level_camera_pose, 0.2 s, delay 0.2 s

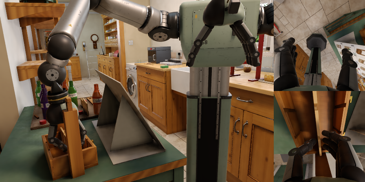R -227 305 586, 9 100 4, 85 -10 51, 16, tips 0 -18 144, 23 16 146, 0 16 146, -23 16 146. L 211 52 518, 0 100 0, -97 0 22, 126, tips 0 76 145, 23 -74 147, 0 -74 147, -23 -74 147. Base. Camera 1227, -1 23 97, 100 5 0
R443576396509600504585490551016t500500500i500500500m500500500r500500500 L553513379500600500403500522126t500500500i500500500m500500500r500500500 B500500500

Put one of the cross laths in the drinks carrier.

R443567397509600504585490551024t500496500i500505500m500505500r500505500
